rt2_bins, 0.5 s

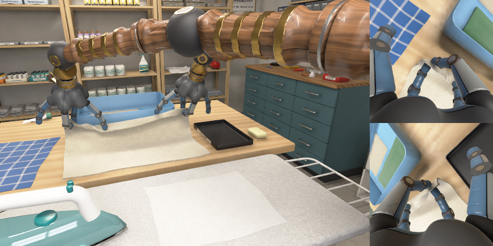R 888 314 106, 48 12 -87, -88 3 -48, 1, tips 0 -13 175, 116 0 177, 1 8 172, -116 0 177. L 889 751 105, 41 8 -91, 90 -22 38, 0, tips 0 12 176, 115 0 177, 6 -7 173, -115 0 176. Camera -67 622 424, 89 -29 -35, -32 -95 -2

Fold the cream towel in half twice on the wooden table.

0 67 126 127 116 179 126 255 128 128 128 128 128 128 128 128 128 128 128 128 67 127 127 113 146 125 255 128 128 128 128 128 128 128 128 128 128 128 128
